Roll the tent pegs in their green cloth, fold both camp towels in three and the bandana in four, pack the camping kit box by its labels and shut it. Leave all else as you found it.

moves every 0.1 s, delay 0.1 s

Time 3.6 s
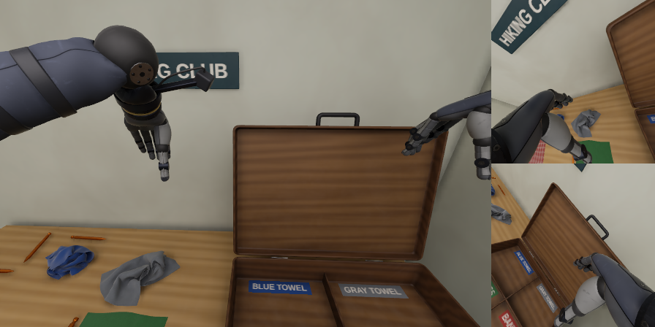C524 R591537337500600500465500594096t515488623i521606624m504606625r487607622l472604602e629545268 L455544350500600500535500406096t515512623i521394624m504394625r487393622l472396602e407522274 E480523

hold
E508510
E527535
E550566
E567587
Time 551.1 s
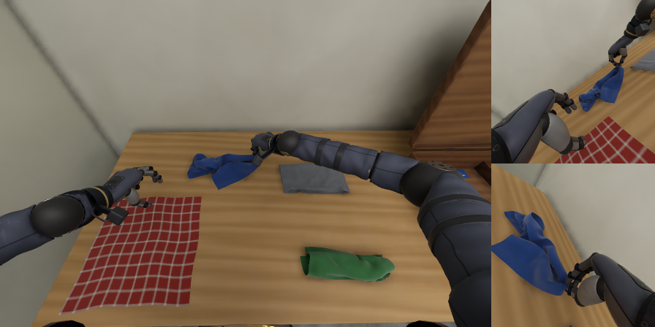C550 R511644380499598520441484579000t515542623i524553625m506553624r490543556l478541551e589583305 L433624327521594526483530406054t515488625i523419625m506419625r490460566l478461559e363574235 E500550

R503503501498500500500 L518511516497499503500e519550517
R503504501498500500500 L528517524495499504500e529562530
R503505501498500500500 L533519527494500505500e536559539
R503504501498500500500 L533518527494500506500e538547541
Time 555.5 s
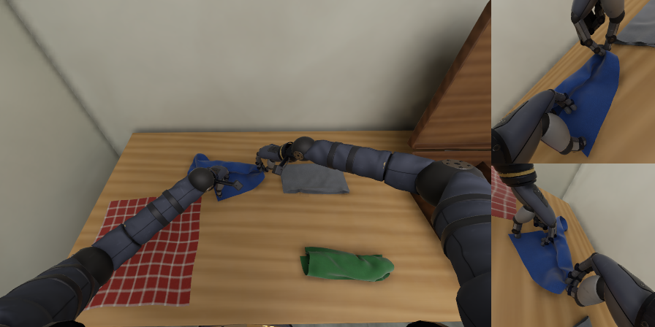C550 R515653370492599506425490565000t515542623i524553625m506553624r490543556l478541551e594580303 L476664358500600503481503402053t515489625i523420625m506420625r490460566l478461559e414620275 E500550

Lt501486498i500507499m500506499
L500502500500501500500t501488499i500505500r500500497l501499497
Lt501491499i500505500m500505500r500500497
L500501501t501492499i500506500m500506500r500500497l501500498
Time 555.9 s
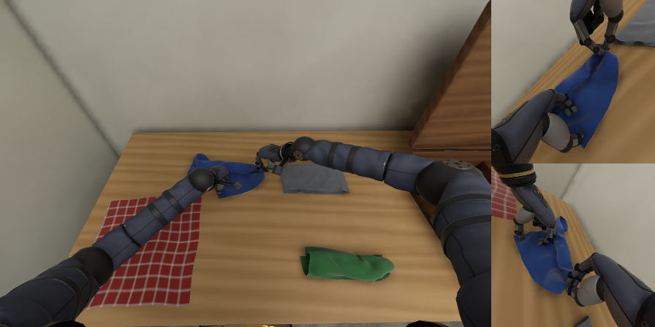C550 R515653370492599506425490565000t515542623i524553625m506553624r490543556l478541551e594580303 L476665357500600502481502402034t515476623i523427625m506426624r490460562l479460556e414620275 E500550

L500501502t500492499i500506500m500506500r500500497l500500498
L501501503t500493499i500505499m500505499r500500497l500500498
Lt500497500i500504500m500504500l500500498
L500500501t500501501i500502500m500502500r500499497l500499498
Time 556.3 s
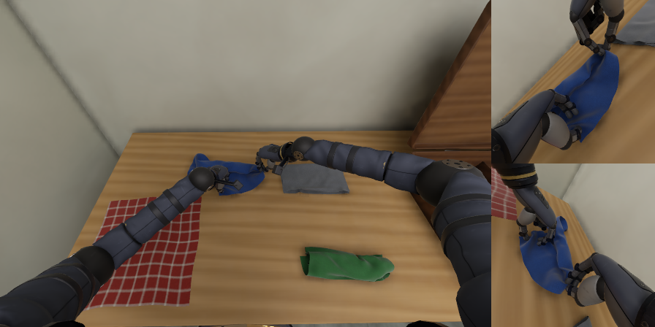C550 R515653370492599506425490565000t515542623i524553625m506553624r490543556l478541551e594580303 L476665358500600502481502402019t516468622i523434624m506433624r490460559l479460553e415620275 E500550

Lt500503501r500499498
Lr500498500l500499500
Lt499511502i500493501m500494501r500501506l500501505
Lt499505501i500498501m500498501r500501509l500502507
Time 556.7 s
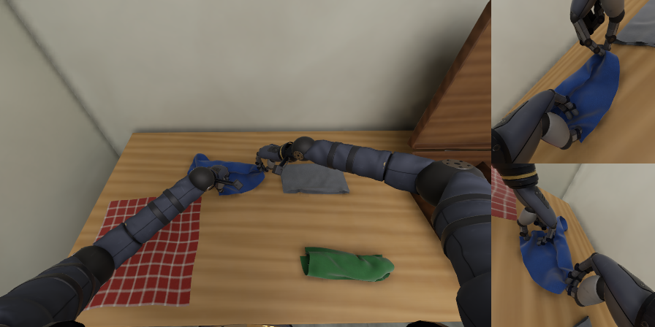C550 R515653370492599506425490565000t515542623i524553625m506553624r490543556l478541551e594580303 L476665358500600503481503402023t515471623i523433625m506433624r490459559l478460554e415619275 E500550

L500501501t500498500i500501500m500501500r500501506
Lt500497501i500505500m500504501r500500503
L500501502t500499500i500501500m500500501
Lt500494499i500503499m500502499r500500499l501499499
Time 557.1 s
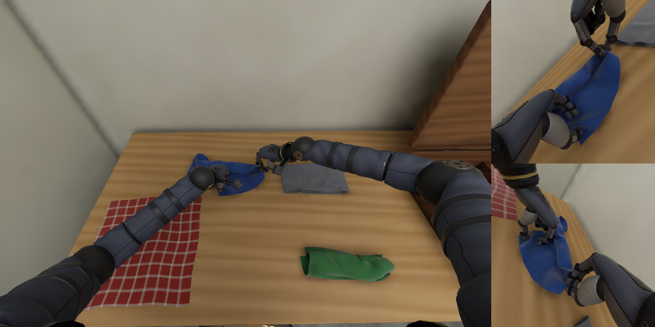C550 R515653371492599507425490565000t515542623i524553625m506553624r490543556l478541551e594580303 L476665359500600502481502402023t515472624i523434625m506433626r490460566l478461559e415619276 E500550

L500502502t501488497i500506499m500505498r500500497l501499497
Lt501488497i499506499m500506498
Lr500500497l501500498
Lt500498500r500500497l500500498
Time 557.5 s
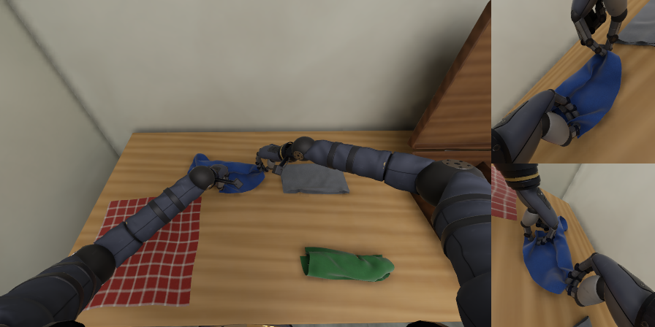C550 R515653370492599506425490565000t515542623i524553625m506553624r490543556l478541551e594580303 L476665359500600502481502402006t516460621i523440624m506439623r490460563l479460556e415619276 E500550

L501500499t500502501l500500498
L500500499t499504502i501499501m500499501r500500497l500500498
L500500500t500499500i500502500m500502500l500499498
L500500501t500495498i500503499m500503499r500499498l500499498
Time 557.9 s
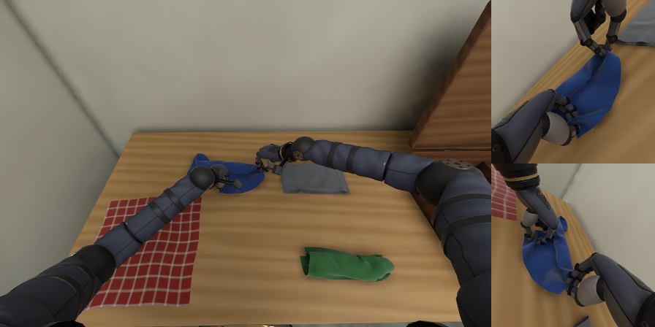C550 R515653370492599506425490565000t515542623i524553625m506553624r490543556l478541551e594580303 L476665359500600503481503402007t516462622i523440625m506439624r491460559l479460554e415619276 E500550

L501500502t501493498i500504499m500504499r499499498l500499498
L501500502
Lr500499498l500499499
Li500503499m500502500
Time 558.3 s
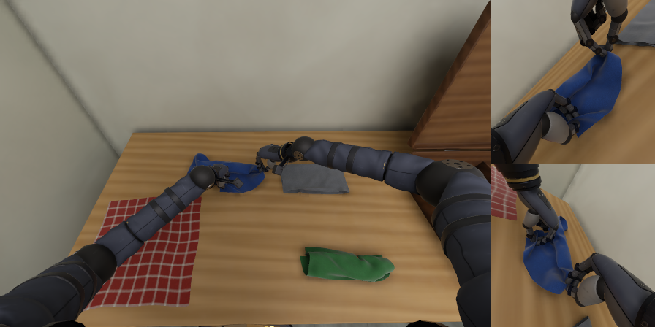C550 R515653370492599506425490565000t515542623i524553625m506553624r490543556l478541551e594580303 L476665360500600503481503402000t516458622i523443624m506442624r490458556l478458551e415619276 E500550

L500500500t500496499r500499499
Lr499499499
Lm500502499
Li499503499m500503499r500499499
hold
Lt500495498
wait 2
L499489500
L499478500
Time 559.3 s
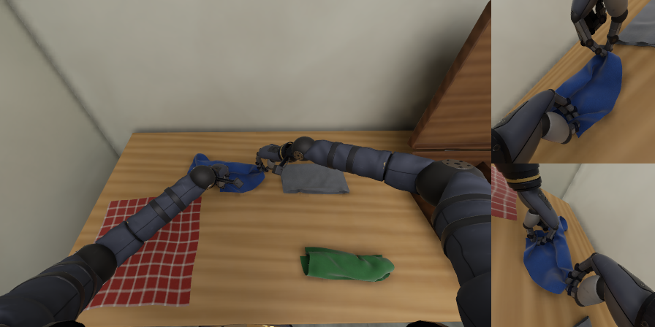C550 R515653370492599506425490565000t515542623i524553625m506553624r490543556l478541551e594580303 L476663360500600502481503402000t516458622i523443624m506443624r490457556l478458551e415619276 E500550

L500473500
L500476500
L500485500
hold
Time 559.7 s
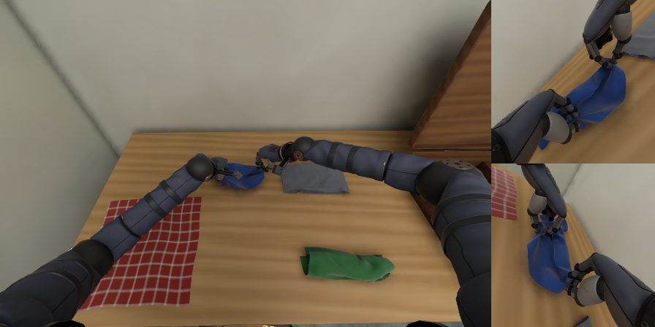C550 R515653370492599506425490565000t515542623i524553625m506553624r490543556l478541551e594580303 L476654360501600503481503402000t516458622i523443624m506443624r490457556l478458551e414617278 E500550

hold
hold
R499482500504502499500 L497482503504503501500
R497464501507504499500 L493463506508507503500e484488507
R496456501507504499500 L492456506509509503500e481484509
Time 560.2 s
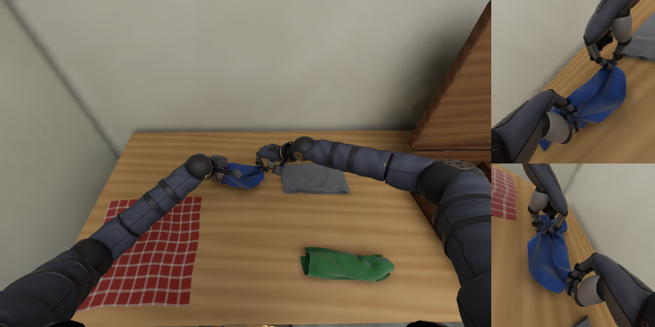C550 R515648371493599511426488566000t515542623i524553625m506553624r490543556l478541551e596577302 L475648361499600507477506403000t516458622i523443624m506443624r490457556l478458551e411615279 E500550

R497458501507504499500 L492457506509509503500
R497459501507504499500 L492457507509509503500
R498460502507504499500 L494458507509509503500
R499461502507504499500 L497460507508507502500
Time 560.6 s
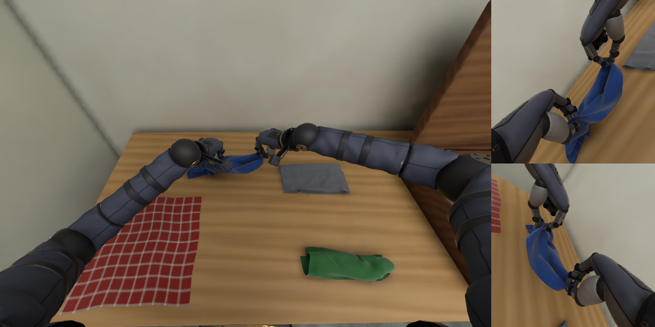C550 R514629372495598522430481569000t515542623i524553625m506553624r490543556l478541551e600573302 L472629364496598521464518409000t516458622i523443624m506443624r490457556l478458551e404608283 E500550

R501462502507504500500e507486499 L499462507507505501500
R502463502507503501500 L501463507507504500500
R502464502506503501500 L501464507507503500500
R502464502506503500500 L501464507506503501500
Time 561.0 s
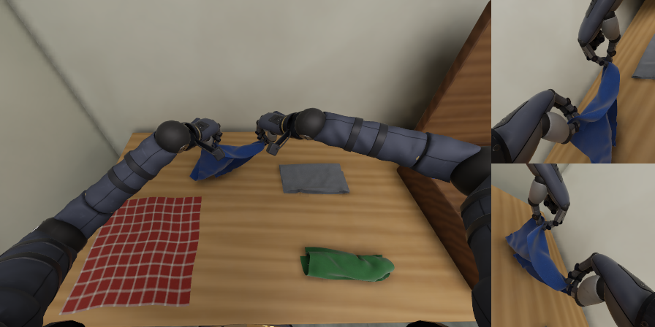C550 R514612373496595532434473570000t515542623i524553625m506553624r490543556l478541551e603567301 L471612368497595532457528414000t516458622i523443624m506443624r490457556l478458551e403603287 E500550

R501463502507503500500 L500463507506503501500
R500464502507503501500 L500463507507503501500
R501463502507504501500 L501464507507503500500
R501462504507503500500e500486502 L502462508507503500500
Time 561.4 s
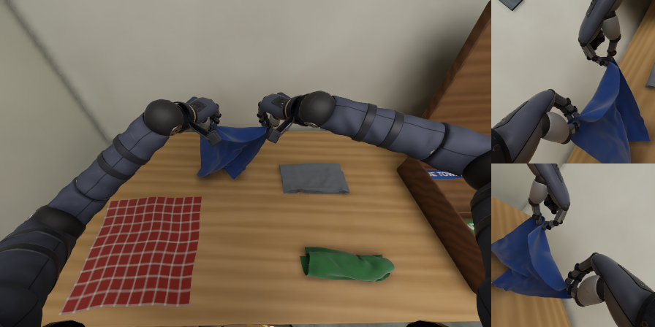C550 R515596375497591542438466570000t515542623i524553625m506553624r490543556l478541551e604563301 L472596372497591542452535420000t516458622i523443624m506443624r490457556l478458551e402597292 E500550

R501460506507502500500e499483503 L502460509508502500500
R502459507507501500500e500484502 L501459510508502500500t500495499e501482513
R502459507508501500500e500486501 L501459510508502500500
R502459507508502500500e500485501 L501458509508501500500i500504499
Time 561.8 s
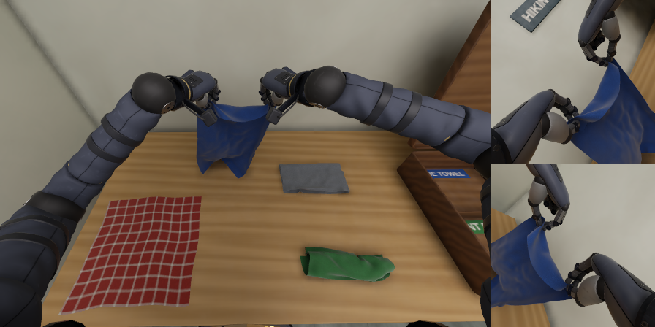C550 R515578378498586552440458568000t515542623i524553625m506553624r490543556l478541551e604556302 L472578376499585552449544426000t516458622i523443624m506443624r490457556l478458551e403590298 E500550

R501463506507502500500e499486502 L502462508507501500500t500495498
R501476504 L501477505i499505499m500503499
R500492502502500500500 L500493502502500500500
Lt500494498
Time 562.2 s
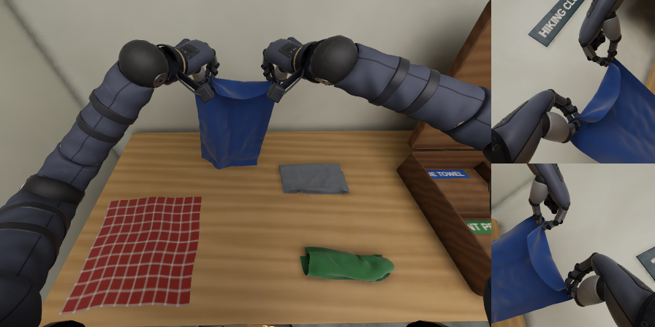C550 R516565380499581558441452566000t515542623i524553625m506553624r490543556l478541551e603552303 L473565379499581558449550430000t516458622i523443625m507443624r490457556l478458551e405585301 E500550

L500500500m499503499
R500500499
hold
R501500499 L501500499i500505499
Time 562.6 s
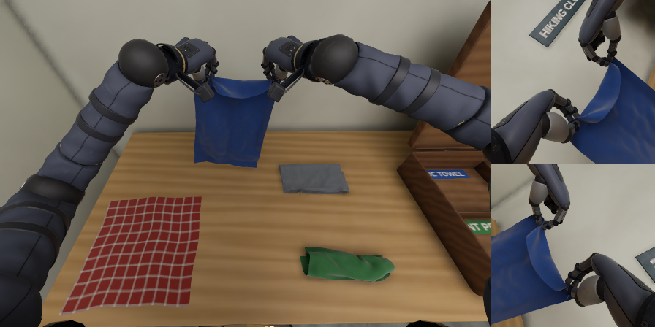C550 R516565380499581559441452565000t515542623i524553625m506553624r490543556l478541551e603553303 L473565379499581559449550431000t516458622i523443625m506444624r490457556l478458551e405585301 E500550

L502500500
L501500500t500493498m500503499
Li499505498
Lt500492497m500504498
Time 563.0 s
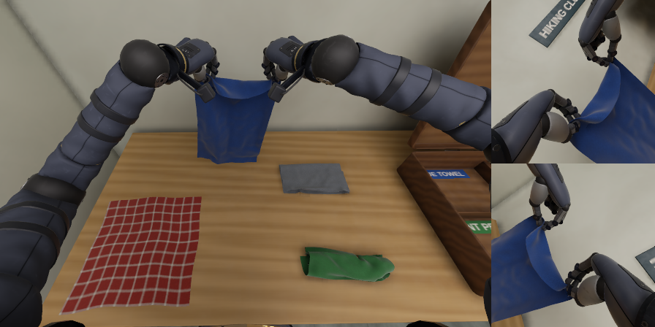C550 R516565380499581559441452565000t515542623i524553625m506553624r490543556l478541551e603553302 L473565379499581559449550431000t516458623i524444625m506444624r490457556l478458551e405585301 E500550

Lm500504498
hold
hold
hold
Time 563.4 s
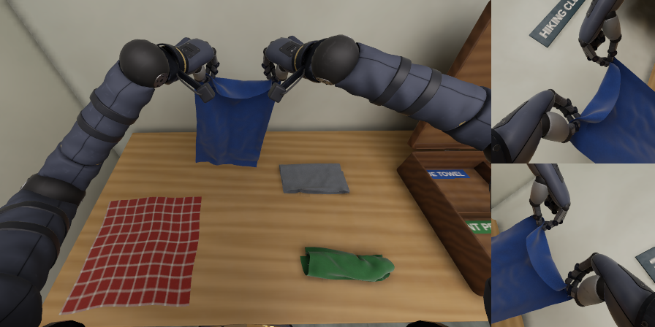C550 R516565380499581559441452565000t515542623i524553625m506553624r490543556l478541551e603553302 L473565379499581559449550431000t516458623i524444625m506444624r490457556l478458551e405585301 E500550

hold
hold
hold
hold
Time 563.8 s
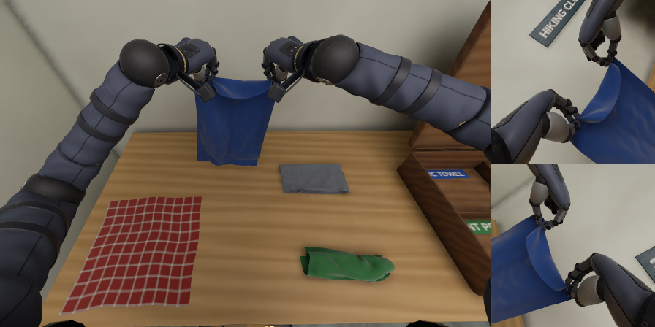C550 R516565380499581559441452565000t515542623i524553625m506553624r490543556l478541551e603553302 L473565379499581559449550431000t516458623i524444625m506444624r490457556l478458551e405585301 E500550

hold
hold
hold
hold
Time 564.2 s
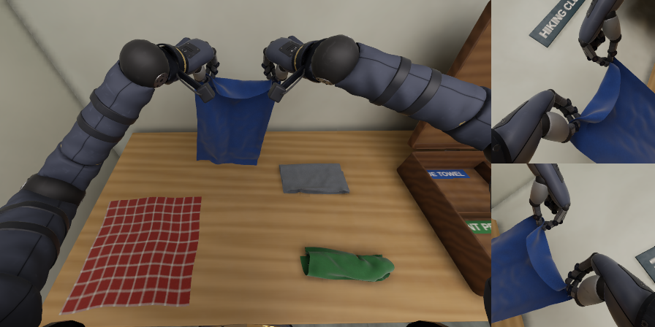C550 R516565380499581559441452565000t515542623i524553625m506553624r490543556l478541551e603553302 L473565379499581559449550431000t516458623i524444625m506444624r490457556l478458551e405585301 E500550

hold
hold
hold
hold
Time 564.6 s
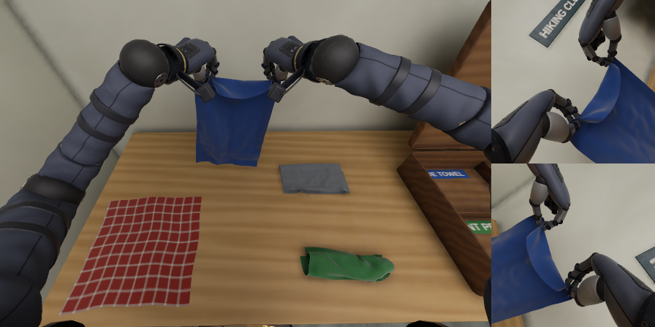C550 R516565380499581559441452565000t515542623i524553625m506553624r490543556l478541551e603553302 L473565379499581559449550431000t516458623i524444625m506444624r490457556l478458551e405585301 E500550

hold
hold
hold
hold
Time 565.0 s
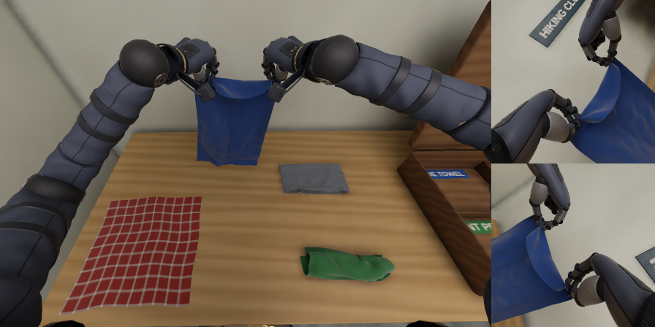C550 R516565380499581559441452565000t515542623i524553625m506553624r490543556l478541551e603553302 L473565379499581559449550431000t516458623i524444625m506444624r490457556l478458551e405585301 E500550

hold
hold
hold
hold
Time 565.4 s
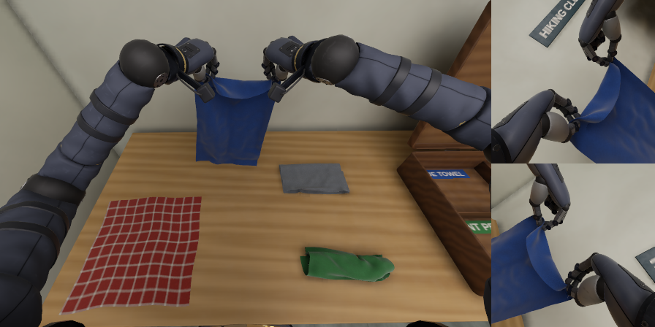C550 R516565380499581559441452565000t515542623i524553625m506553624r490543556l478541551e603553302 L473565379499581559449550431000t516458623i524444625m506444624r490457556l478458551e405585301 E500550

hold
hold
hold
hold
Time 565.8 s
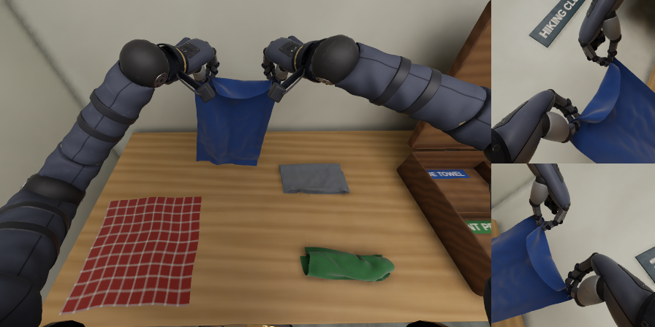C550 R516565380499581559441452565000t515542623i524553625m506553624r490543556l478541551e603553302 L473565379499581559449550431000t516458623i524444625m506444624r490457556l478458551e405585301 E500550

R501501512 L500502513
R502501524 L500505527
R503502529501500500500 L502506533501500500500
R504503529 L502506533
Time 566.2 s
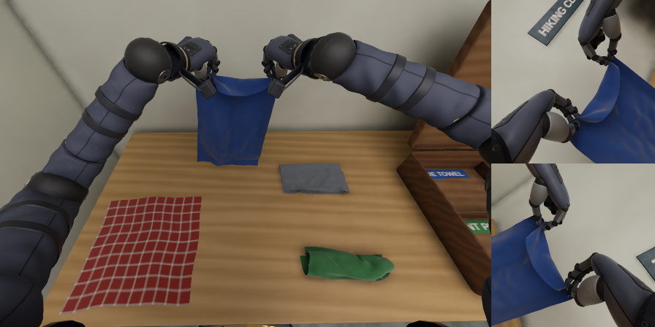C550 R517566387499581559441452565000t515542623i524553625m506553624r490543556l478541551e601553305 L473567387499581559449550430000t516458623i524444625m506444624r490457556l478458551e408585304 E500550

R503502528502500501500 L502506531502500500500
R503500527 L501505530
R503500527502500500500e489497507 L500505530502500500500
R502503526 L500507529
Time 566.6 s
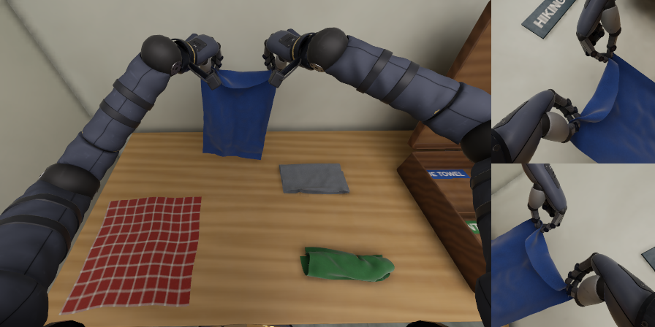C550 R518566399499579561442450564000t515542623i524553625m506553624r490543556l478541551e596553307 L474569401499580560449551431000t516458623i524444625m506444624r490457556l478458551e414583307 E500550

R501512518 L500515521
R500521510 L500522511501500500500
R500525505 L499525505
R500524503 L500524502
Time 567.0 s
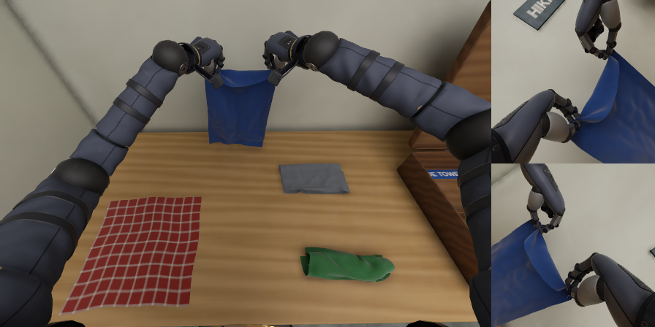C550 R518573406499579561441450564000t515542623i524553625m506553624r490543556l478541551e593557308 L474577409499579561448552432000t516458623i524444625m506444624r490457556l478458551e416585306 E500550

R501523497499500500500 L501524497499501500500
R500523490498500500500 L500523491498501500500
R500522486497501500500 L499522487497500500500
R500522485497501500500 L500522486497501500500
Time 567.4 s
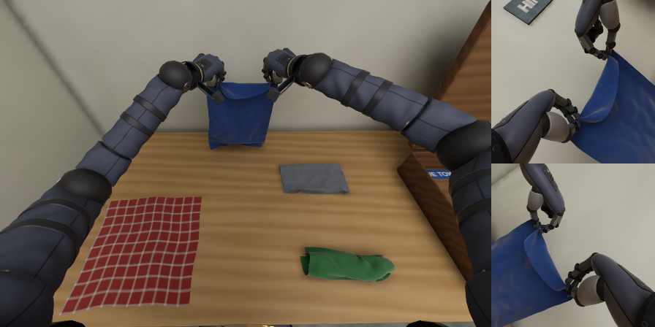C550 R518584404499580560442451565000t515542623i524553625m506553624r490543556l478541551e595563307 L474587407499580560448551431000t516458623i524444625m506444624r490457556l478458551e415591303 E500550

R500522486497501500500e505508496 L500522487497501500500
R500522486497501500500 L500523487497501500500
R500522483496501500500 L500523484496501500500
R500522480495501500500 L500521480495501500500
